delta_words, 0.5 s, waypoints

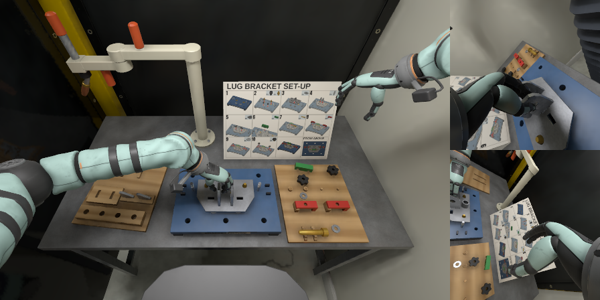R 315 337 397, 0 100 -1, -65 1 76, 60, tips 13 3 104, 18 76 105, 3 76 105. L -19 560 297, 0 100 0, -100 0 -2, 13, tips 12 -27 105, 19 -53 105, 5 -53 105. Base. Head 0 50. Camera 690, 0 78 62, 100 0 0

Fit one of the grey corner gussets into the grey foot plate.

R left 1 tipaway 0 close 1t500501501i500500500m500500500 L up 7 open 4t501503500i500498500m500499500 B500500500 E499501
